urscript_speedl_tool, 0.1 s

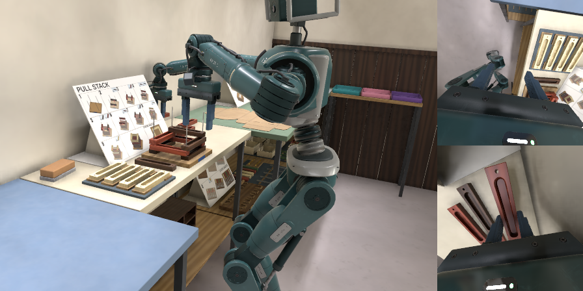R -251 421 1749, 0 100 0, -86 0 50, 30. L -43 268 1041, 0 100 0, -87 0 49, 66. Base. Camera 493, 2 30 95, 100 -6 0

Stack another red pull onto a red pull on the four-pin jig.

speedl(in_tool([-0.056, -0.058, -0.041, 0.00, 0.00, -0.42]), a=5) # right
rq_move(210) # right
speedl(in_tool([0.000, 0.000, 0.000, 0.00, 0.00, 0.00]), a=5) # left
rq_move(102) # left
set_base([0.000, 0.000, 0.00])
